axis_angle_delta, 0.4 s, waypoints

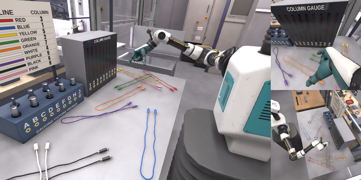R 491 -434 193, 2 61 -79, 94 -28 -19, 72, tips 15 -12 123, 16 106 124, 6 44 74, -10 40 66, -21 39 60. Base. Camera 245 474 515, 22 -85 -48, -95 -29 8

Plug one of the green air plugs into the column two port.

position: 1.1 0.1 -2.1; rotation: -0.60 -0.43 -0.67 0.7; gripper: 5.2; thumb: 0.0 1.4 0.1; index: 0.0 -1.4 0.1; middle: 0.0 0.0 0.0; ring: 0.0 0.0 0.0; little: 0.0 0.0 0.0
base: 0.0 0.0 0.0
